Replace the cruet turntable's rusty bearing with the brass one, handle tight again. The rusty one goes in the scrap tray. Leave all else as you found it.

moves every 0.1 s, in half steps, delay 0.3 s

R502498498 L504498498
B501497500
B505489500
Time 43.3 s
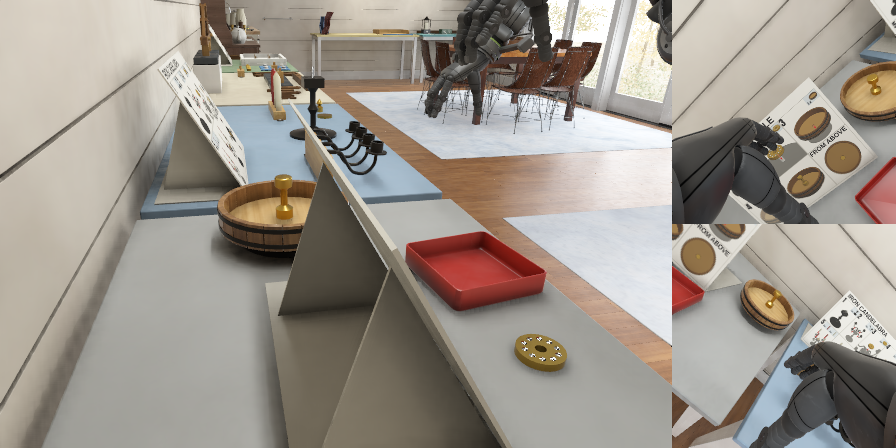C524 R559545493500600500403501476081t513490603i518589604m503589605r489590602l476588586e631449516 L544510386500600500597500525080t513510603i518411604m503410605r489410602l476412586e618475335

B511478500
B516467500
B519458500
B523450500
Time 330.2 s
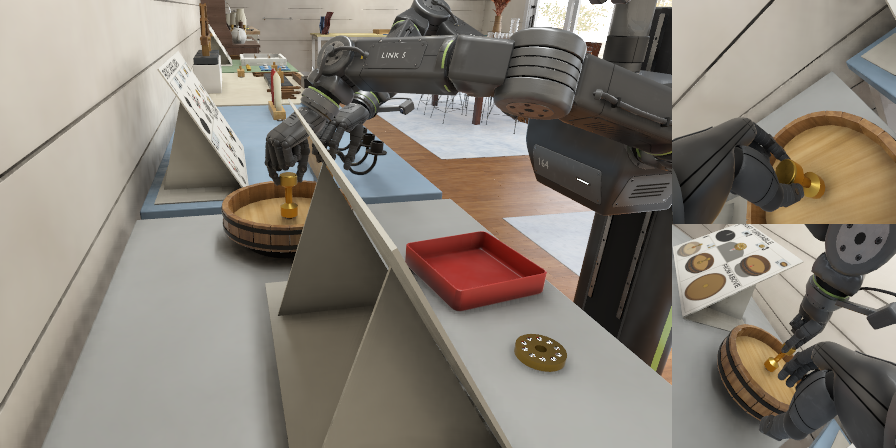C524 R500565467479594474442467426044t513511605i518567606m504567605r489568602l477570592e552505561 L479564441499600501588501547014t512480605i514444606m506462553r491465548l482466543e564517408

hold
L504498500500500500500t504482495r500499499l500499499
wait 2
L504496500
L504498500500500500500
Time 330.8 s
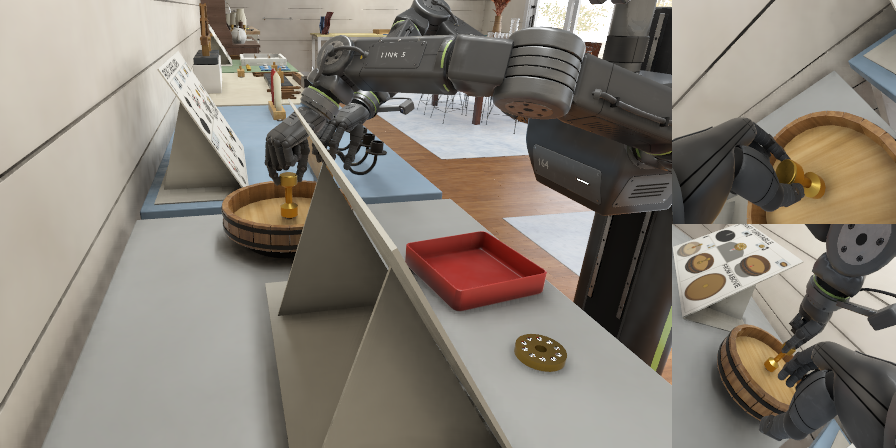C524 R500565468479594474442467426044t513511605i518567606m504567605r489568602l477570592e552505561 L479564441499600500588501547014t513480605i514444606m506462553r491465547l482465543e564518408

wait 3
Lt503484495i502518494r500499500
Lt501492499i500508498
Lt500501500i500499500r500501500
Lt500501500r500501500
L502498498t500502500i500499500
Lt500502500i500499500
Lt500504500i500497500
Lt500508500i500491500m500501504r500500501l500501503
Lt500506500i500492499m500502506r500501505
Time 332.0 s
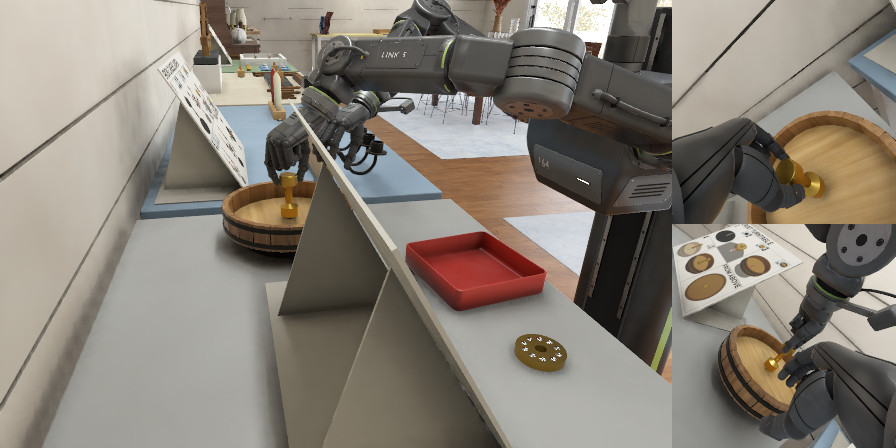C524 R500565468479594474442467426044t513511605i518567606m504567605r489568602l477570592e552505561 L479564441499600500588501547018t513482605i513441606m506462553r492465547l482465542e564518408

Lm500501506r500501504l500502505
Lm500500505l500501502
Li499500500m500499504r500500504l500500501
Ll501500501
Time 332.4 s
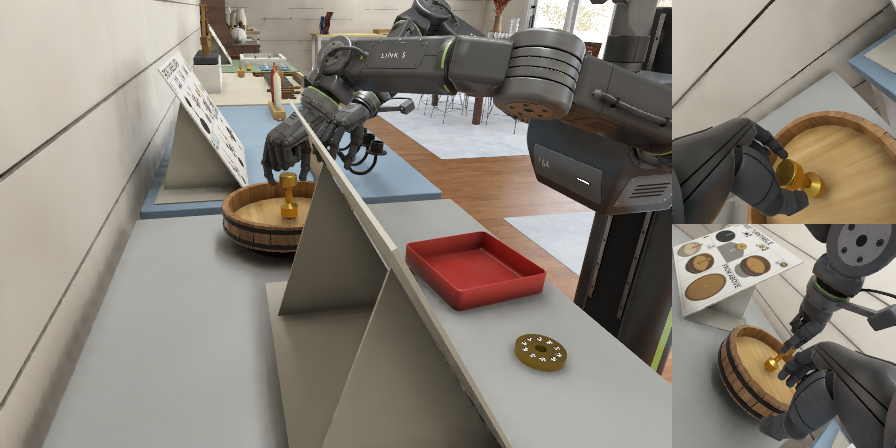C524 R500565468479594474442467426044t513511605i518567606m504567605r489568602l477570592e552505561 L479564441499600500588501547028t513489605i513433605m506464558r492466551l482466546e564518408

L504498498r500500504l500500502
L506498498r500500502
L506498500500510500500l500500501
L504496500500524500500l501501502
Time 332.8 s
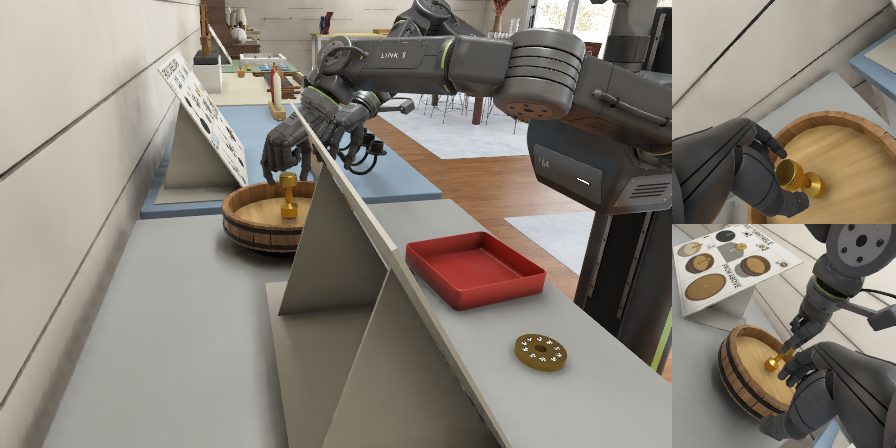C524 R500565468479594474442467426044t513511605i518567606m504567605r489568602l477570592e552505561 L479564441499600500588501547029t513489605i512433605m506463562r492466555l482467548e564518408

L504496500500544500500
L502498498500560500500
L502498498500572500500
L502500496500582500500e510524450
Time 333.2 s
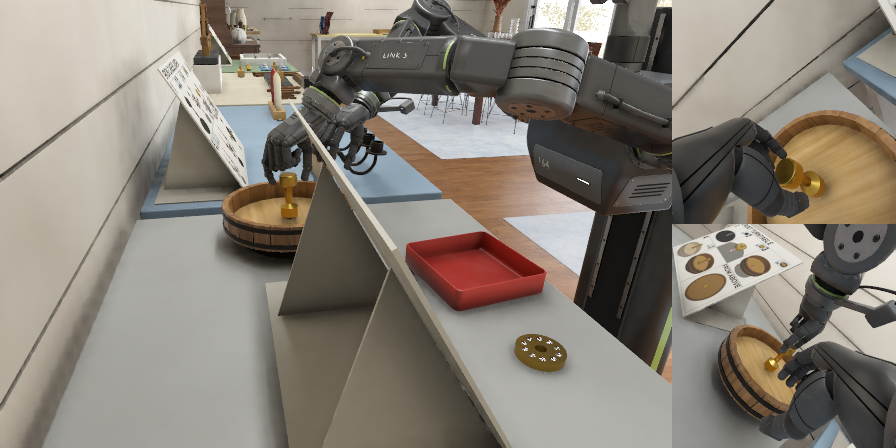C524 R500565468479594474442467426044t513511605i518567606m504567605r489568602l477570592e552505561 L480564441499600500594501533029t513489605i512433605m506463562r492466556l482468550e564518405

L502498498500588500500
L502498498502590502500
L500498498502588502500
L500498498502582502500
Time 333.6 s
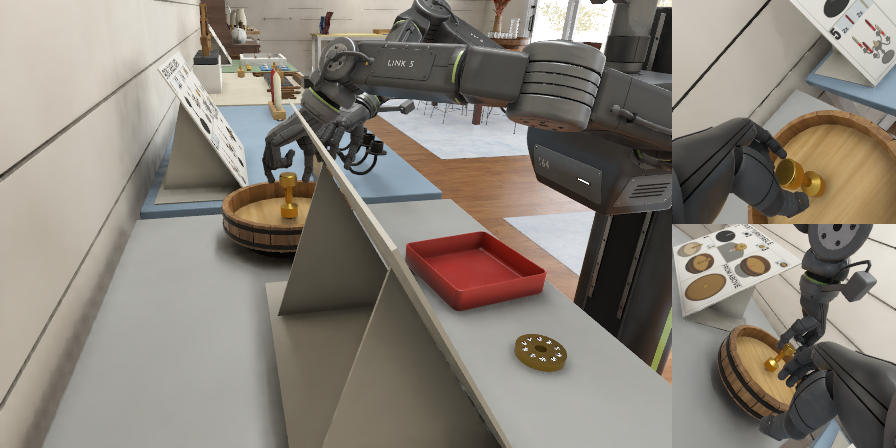C524 R500565467479594474442467426044t513511605i518567606m504567605r489568602l477570592e552505561 L480564441500600499600500494029t513489605i512433605m506463562r492466556l482468550e566521397

L500500498502572500500
L502500500502560500500
L504500500502542502500
hold
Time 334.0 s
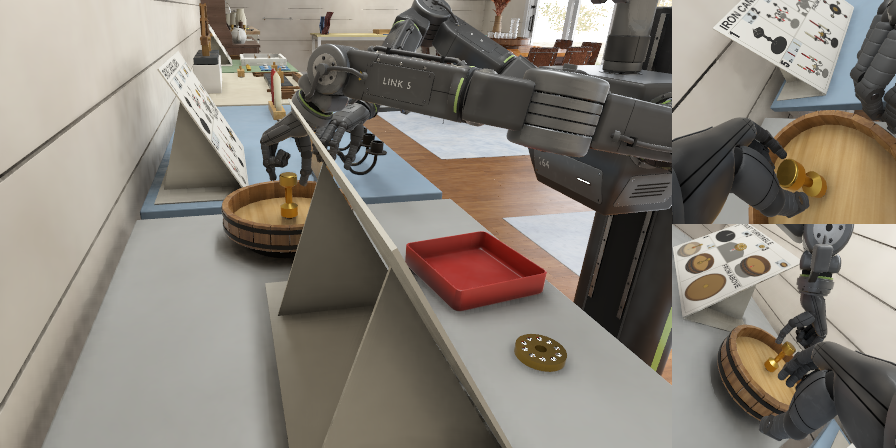C524 R500565467479594474442467426044t513511605i518567606m504567605r489568602l477570592e552505561 L479564441500600500584500446029t513489605i512433605m506463562r492466556l482468550e565528395

hold
hold
hold
hold
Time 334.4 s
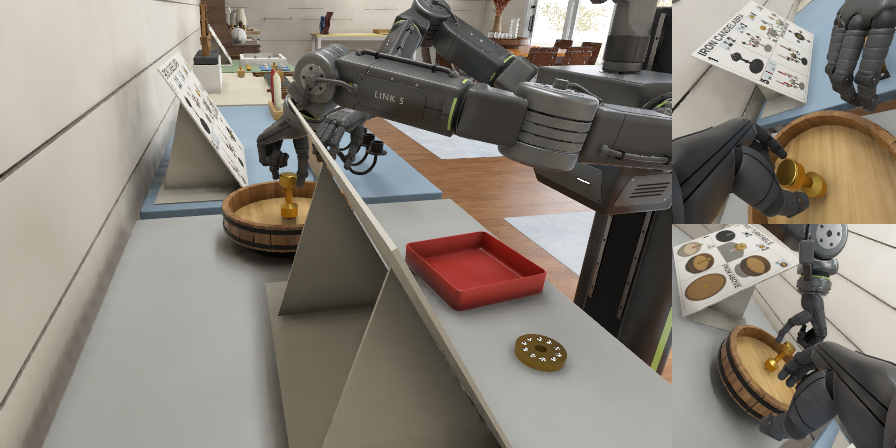C524 R500565467479594474442467426044t513511605i518567606m504567605r489568602l477570592e552505561 L479564441499600501576501435029t513489605i512433605m506463562r492466556l482468550e564531396

Lt499496500i500504500
Lt499495500i500505500
Lt500495500i500505500
Lt500495500i500505500
Lt500496500i500505500
Lt500495500i500505500
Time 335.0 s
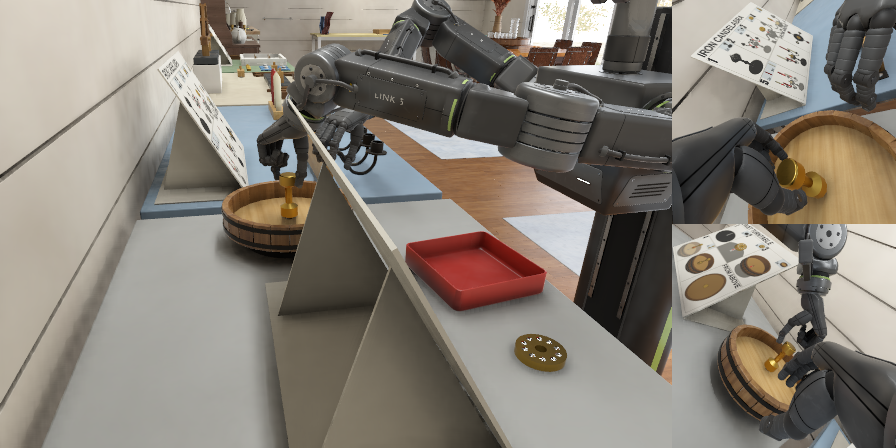C524 R500565467479594474442467426044t513511605i518567606m504567605r489568602l477570592e552505561 L479564441499600501576501435022t512485605i512437605m506463562r492466556l482468550e564531396

Lt500495500i500506500
Lt500500499i500506500
Lt501494499i501506499l500499499
Lt501487497i502512496m500500498r500500498l500500498
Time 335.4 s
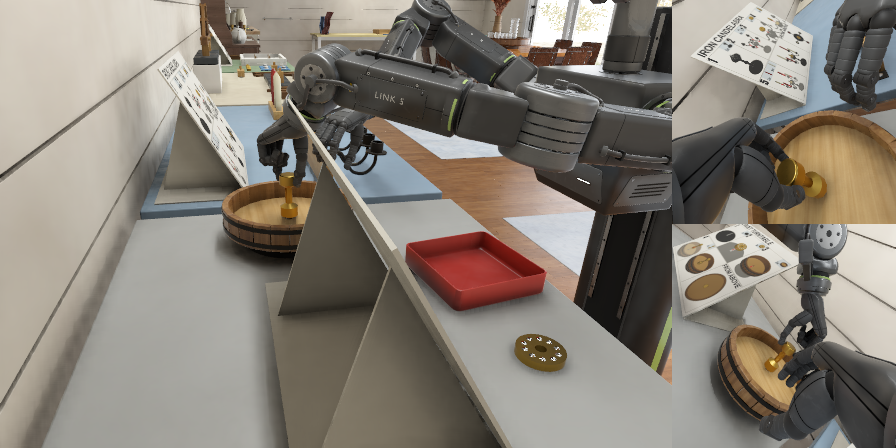C524 R500565467479594474442467426044t513511605i518567606m504567605r489568602l477570592e552505561 L480564441499600501576501435016t512482605i512442606m506463562r492466556l482468550e564531396

Lt502480495i503517494m500500497
Lr500500497l501500498
L502498500500496500500t501480494i503518494m500500497l501500498
L504498498500484500500t501481495r500500498
L504498498500468500500m500500497r500500498l500500498e506480492
L504498498500450500500
L504498498500434500500m500500497r500500498l500500498
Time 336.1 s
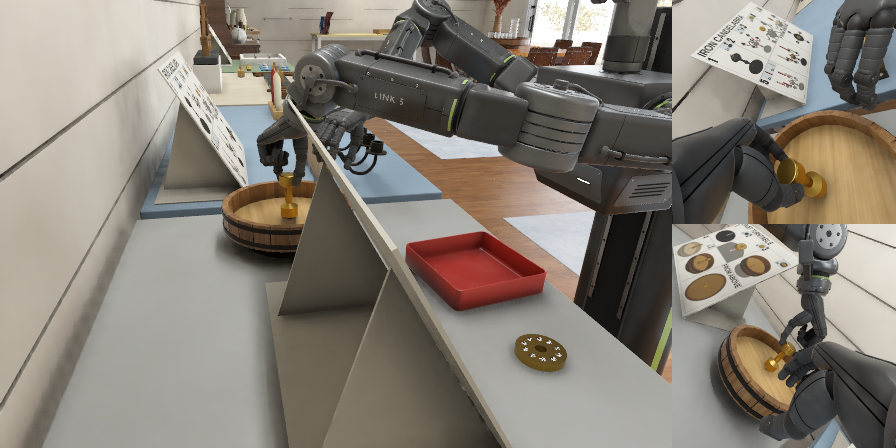C524 R500565467479594474442467426044t513511605i518567606m504567605r489568602l477570592e552505561 L479564441499600501577501436014t513480604i513444605m506463558r492466553l483467547e564531396

L504498498500422500500
L504498500500414500500t504481495m500500498r500500498l500499498
L504498500500412500500
L504498500500410500500e494462546
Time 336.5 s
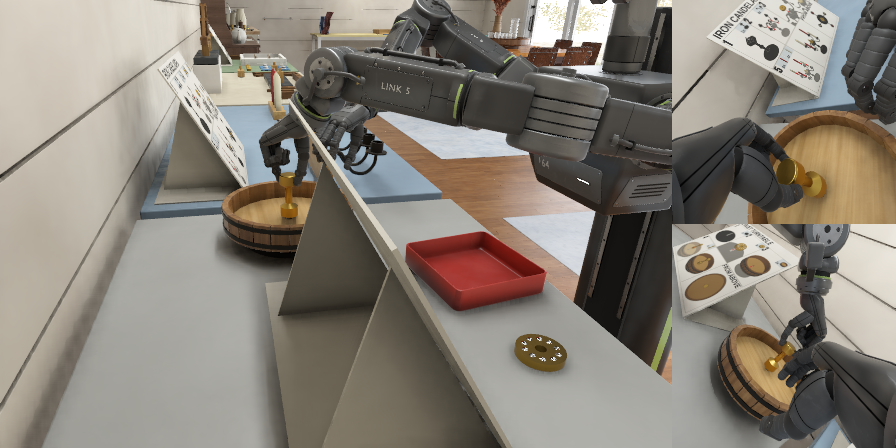C524 R500565468479594474442467426044t513511605i518567606m504567605r489568602l477570592e552505561 L480564441500600501592501460014t511480604i514444605m506463555r492466550l482467545e566525394

L504498500500414500500t504482495m500499499r500499499l500499499
L504498500500422502500
L504498500498434502500
L504496500498448500500
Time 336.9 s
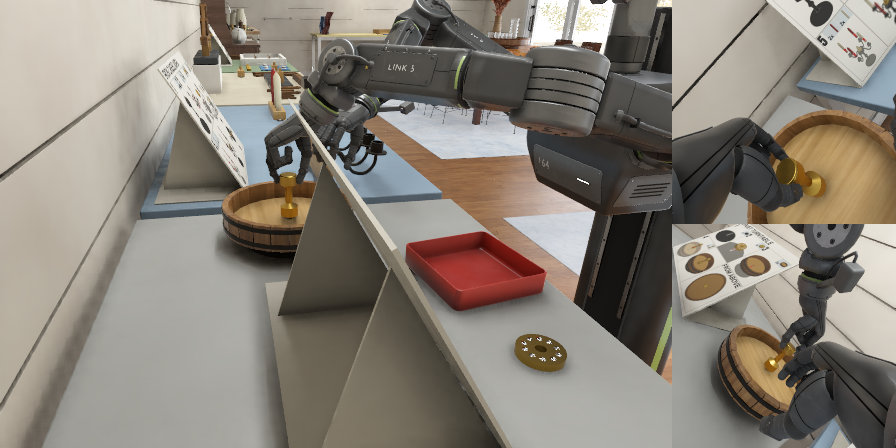C524 R500565467479594474442467426044t513511605i518567606m504567605r489568602l477570592e552504561 L480564441500600501600500508014t512480604i513443605m506463554r492466549l482466544e565519400

L504494500498468500500t504482495r499499499l500499500
L504492500500484500500
L504492498500494500500
hold
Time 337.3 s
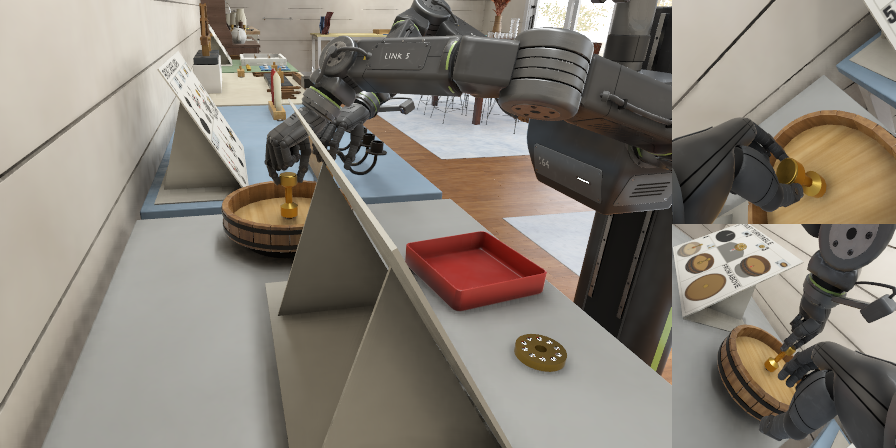C524 R500565467479594474442467426044t513511605i518567606m504567605r489568602l477570592e552505561 L479564441499600500589501545014t512480604i513443605m506462553r492465548l482465543e564517407

hold
L504494500
hold
hold
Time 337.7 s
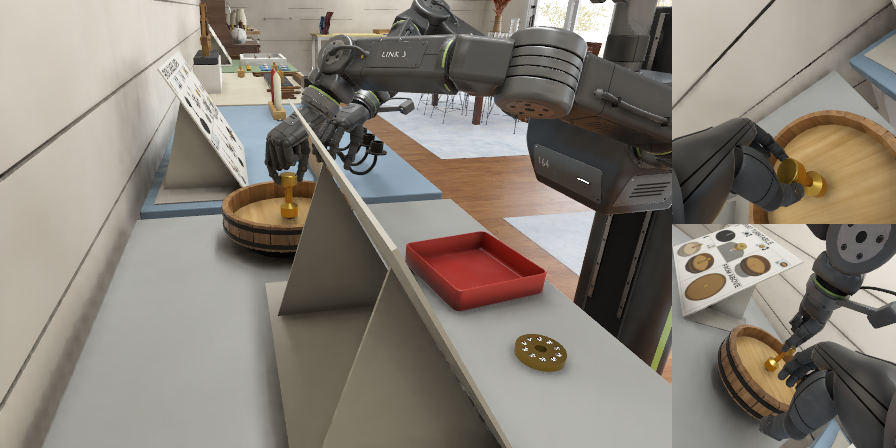C524 R500565467479594474442467426044t513511605i518567606m504567605r489568602l477570592e552505561 L479564441499600500588501547015t513480605i513443605m506462553r491465547l482465543e564517408

L504498500
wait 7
Lt503484496i501516495r500499499
Lt501493499i500507499r500499500
Lt500501500i501500500r500501500
Lt500501500i501499500r500501500
Lt500502500i501499500
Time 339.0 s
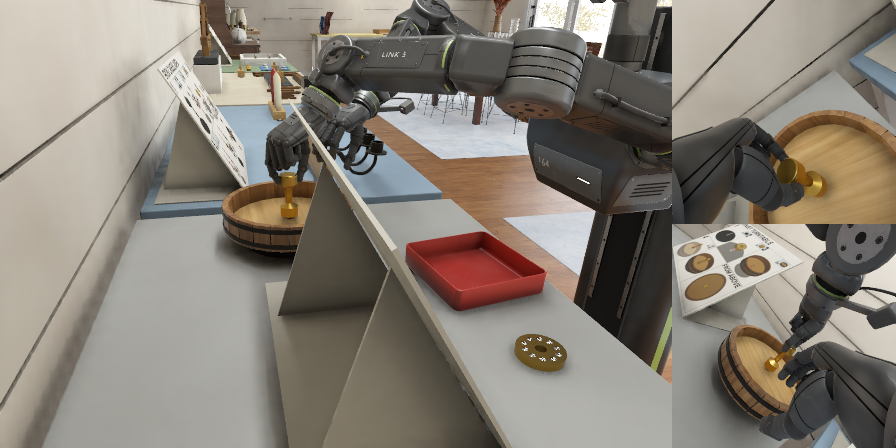C524 R500565468479594474442467426044t513511605i518567606m504567605r489568602l477570592e552505561 L479564441499600500588501547015t513480605i512443605m506462553r491464547l482465543e564517408

Lt500502500i500499500
L502500498t500504500i500496500
Lt500507500i500491500m500501504r500501503l500500502
Li500493500m500502506l500502504
Lm500501506r500501506l501502505
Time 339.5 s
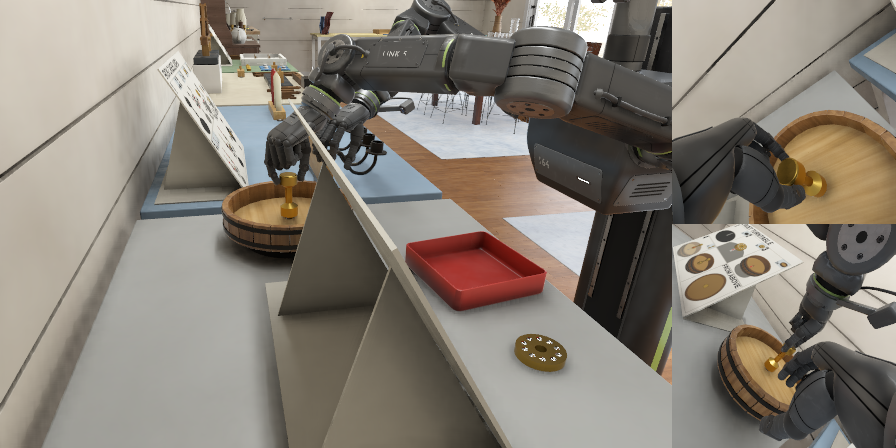C524 R500565468479594474442467426044t513511605i518567606m504567605r489568602l477570592e552505561 L480563441499600500588501547020t513483605i513439606m506462553r491465547l482465543e564517408

Lm499500505l500501503
hold
Lm500500502r500500502l500500501
L502500500r500500502l501501502
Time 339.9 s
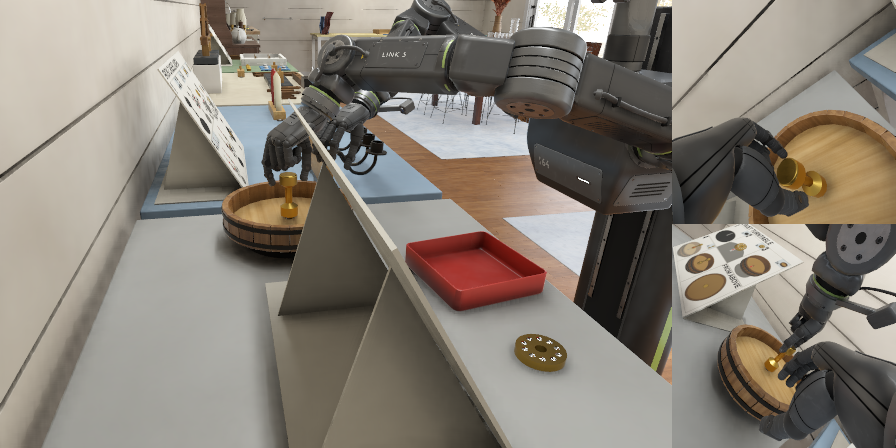C524 R500565468479594474442467426044t513511605i518567606m504567605r489568602l477570592e552505561 L479564441499600500588501547028t513489605i513432606m506464560r491467553l482467548e564518408

L502500502m500500501
L502502504500512500500
L504500502500526500500
L504500500500544500500
L504498498500560500500
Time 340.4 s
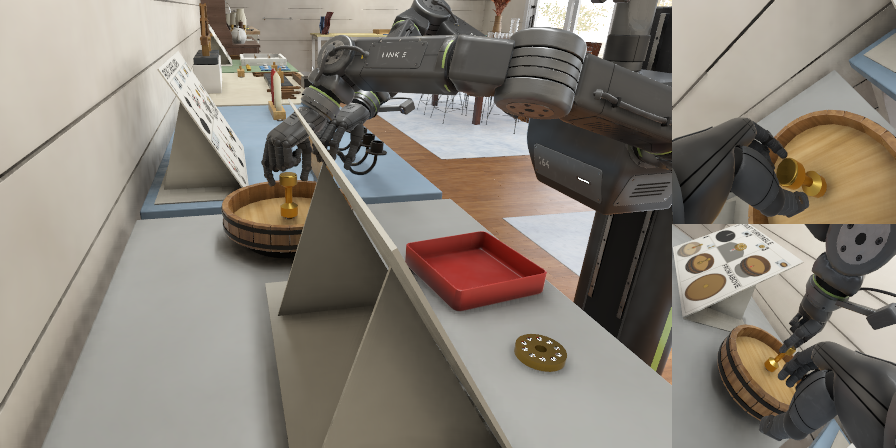C524 R500565468479594474442467426044t513511605i518567606m504567605r489568602l477570592e552505561 L479564441499600500588501547028t513489605i513432606m505464562r491467555l482467550e564518408

L504498498500574500500
L502496498502582500500e510524450
L502496498502588500500
L502496498502590502500
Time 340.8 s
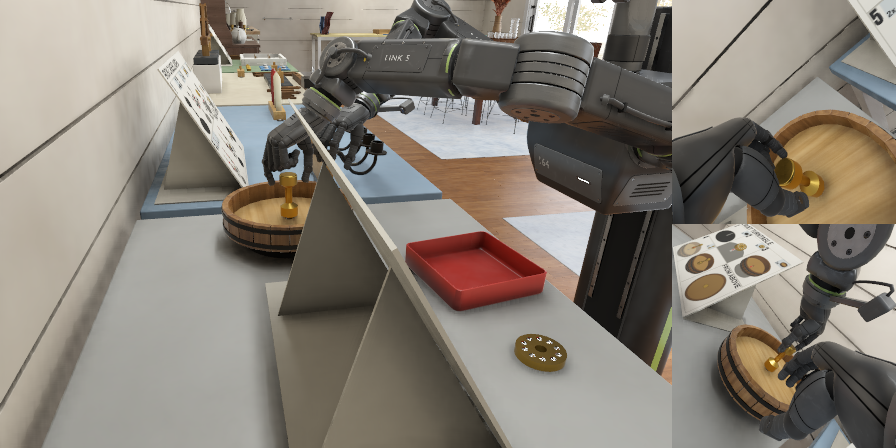C524 R500565468479594474442467426044t513511605i518567606m504567605r489568602l477570592e552505561 L480564441500600500597500523028t513489605i513432606m505464562r491467556l482467550e565520401

L502496498502586502500
L502498498502582502500
L502498498502570502500
L502498500502560502500
